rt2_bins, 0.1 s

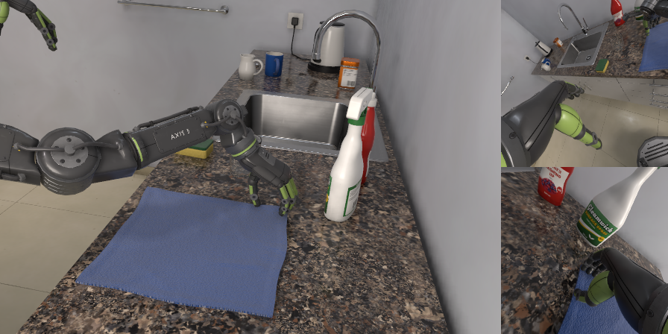R 715 -376 16, 5 3 -100, 72 -70 1, 40, tips 14 19 124, 21 74 125, 4 74 125, -12 75 122, -27 77 109. L 350 60 286, 0 0 -100, -100 0 0, 96, tips 15 12 123, 21 -106 124, 4 -106 125, -13 -107 122, -28 -104 102. Camera 189 -991 504, 54 71 -45, 81 -58 6

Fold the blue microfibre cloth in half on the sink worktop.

0 127 128 129 128 128 128 172 128 128 127 128 128 128 128 128 128 128 128 128 128 128 128 128 128 128 128 128 128 0 128 128 128 128 128 128 128 128 128 128 128 128 128 128 128
